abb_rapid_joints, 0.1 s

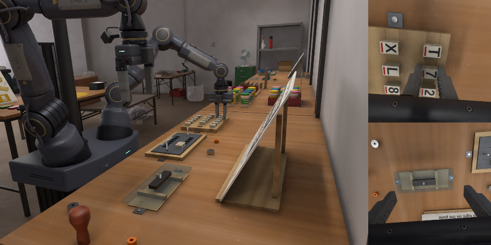R joints -8 11 8 86 -21 90 17, 422 -215 256, 0 0 -100, 0 100 0, 110. L joints 27 30 3 83 -23 60 -105, 476 441 34, 0 0 -100, 100 -2 0, 24. Torso joints 415. Base. Camera 798 -828 361, -37 89 -26, 93 37 -4
T_ROB_R: MoveAbsJ [-8.1,10.6,7.8,85.5,-20.7,89.7,17.0], vmax, fine, tool0;
T_ROB_R: g_MoveTo 110.0;
T_ROB_L: MoveAbsJ [27.3,30.3,3.3,83.0,-23.1,60.1,-105.0], vmax, fine, tool0;
T_ROB_L: g_MoveTo 23.9;
Set_torso [415.1];
Set_base [0.0,0.0,0.0];

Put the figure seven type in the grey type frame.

T_ROB_R: MoveAbsJ [-8.1,10.6,7.8,85.6,-20.7,89.7,17.0], vmax, fine, tool0;
T_ROB_L: MoveAbsJ [26.9,29.2,3.5,82.4,-22.8,61.9,-105.2], vmax, fine, tool0;
T_ROB_L: g_MoveTo 12.9;
